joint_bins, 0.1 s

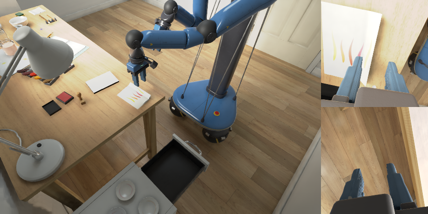R joints 2 -18 145 0 -97 -83, 389 -224 314, 50 -1 -87, 86 -14 50, 38. L joints -29 52 47 0 -99 -56, 631 -86 302, 0 0 -100, -100 -10 0, 37. Torso joints 556. Camera 1037 473 924, -45 -46 -77, -71 70 0

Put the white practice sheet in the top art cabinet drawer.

128 128 128 128 128 128 103 128 128 128 128 128 128 102 128
